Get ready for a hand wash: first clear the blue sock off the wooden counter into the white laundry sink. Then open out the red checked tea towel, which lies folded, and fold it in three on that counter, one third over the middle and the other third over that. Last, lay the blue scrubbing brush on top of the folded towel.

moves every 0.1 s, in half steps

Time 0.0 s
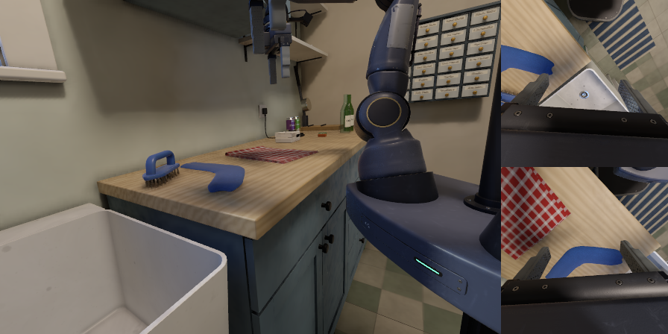C513 R522480423500600499517499402110e600432413 L509475348500600500517500401110e571432302

R503502498 L503502498500500500495
R505504504500502500500 L500506504501504502500
R506506515500506500500 L496512514502508503500
R509512532500510500500 L489524529503516505500
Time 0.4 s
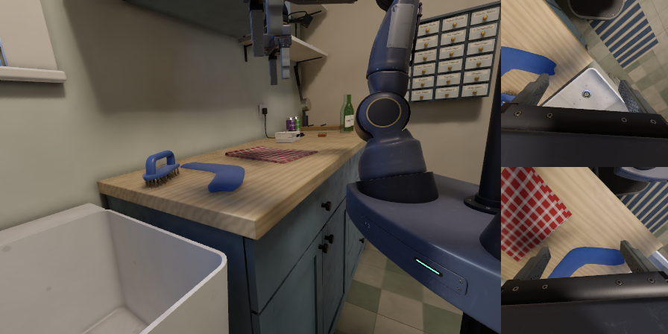C513 R523481426500600499515499401110e600432413 L508476350499600501513501401105e570432302

R511520549500516500500 L482534545504524507500
R513528568501522502500 L472548561505534509500
R516532582501526502500 L468556573507540512500
R518536593502530499500 L465562581508544514500
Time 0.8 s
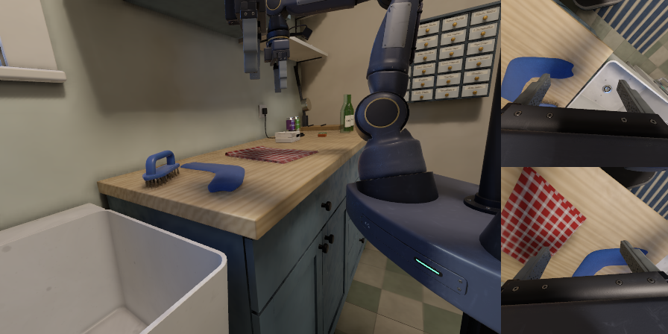C513 R525487440500600499499499400110e599431411 L502486363493600505488505401105e566434308

R518536593502530499500 L465562581508546514500
R519538595500530500500 L462564583508548514500
R521536594501530502500 L462564583509546516500
R518534586503528501500 L463562585509546516500
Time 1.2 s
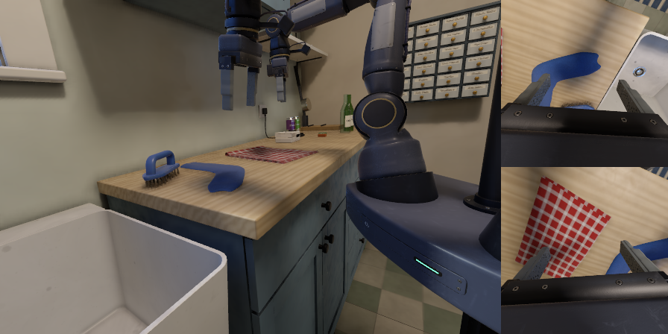C513 R529493458500600499480499402110e592430413 L495498379487598513460507409105e558440316

R515528572503524501500 L464560582509546516500
R511520553502518499500 L463560581508546514500
R509514536500514500500 L464562582508546514500
R506508519 L464562582508544514500
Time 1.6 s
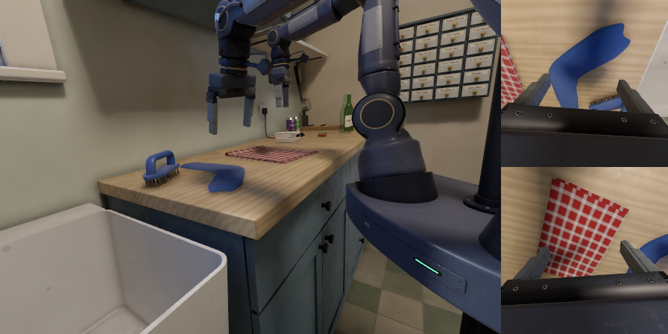C513 R531498470500600499466499406110e586430415 L487510396484596523431506427105e549449324

L464560582509544516500
L466556574508542514500
L470550565507538512500
L477538549507528508500
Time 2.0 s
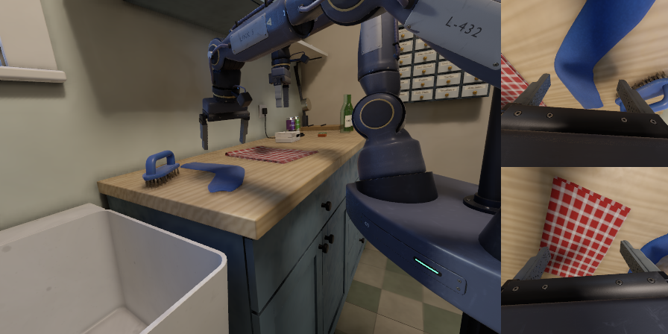C513 R531498471500600500465500406110e586430415 L479523414484593533411501454105e540463334

L486526533506518506500
L494514517503510505500
hold
hold
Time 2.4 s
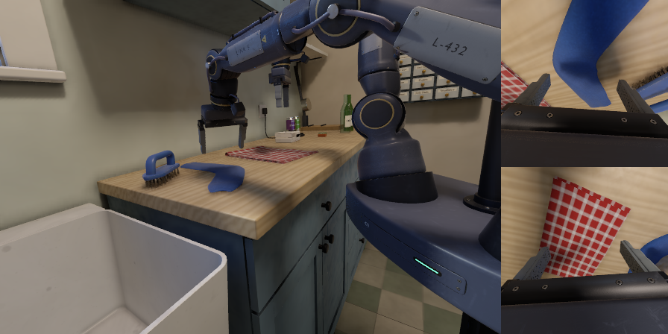C513 R531498471500600500465500406110e586430415 L478525417484592535409500460105e538469337

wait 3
R503502498
L505500497
R504502495
hold
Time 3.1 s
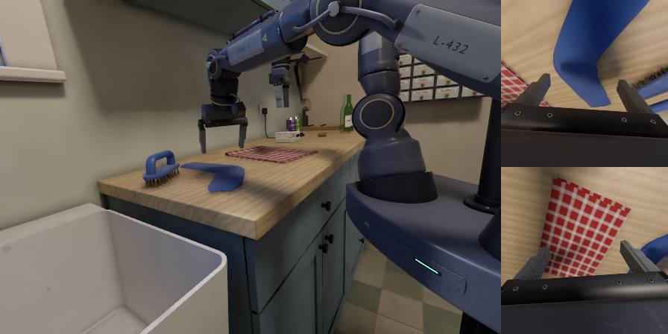C513 R531498471500600500465500406110e586430415 L478525417484592536409500459105e538468336

hold
R502500499 L503504498
L506516506499500498500
L508532514496502497500
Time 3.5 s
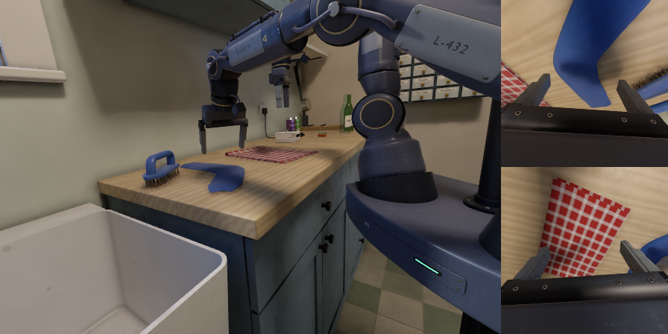C513 R531498471500600500465500406110e586430415 L478526418484592535409500459105e538469337

L512554525492504498500
L512564530491504496500
L511560528491502496500
L508544518
